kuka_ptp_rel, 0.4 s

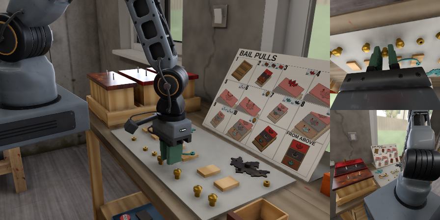R joints 51 42 118 0 21 -45, 305 -300 44, 0 0 -100, 9 100 0, 17. Torso joints 581. Base. Camera -81 -795 376, 56 76 -32, 80 -60 0

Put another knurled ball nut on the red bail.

PTP_REL {A1 -11.47, A2 -9.17, A3 3.19, A4 0.12, A5 5.77, A6 -15.53}
GRIP(0.4)
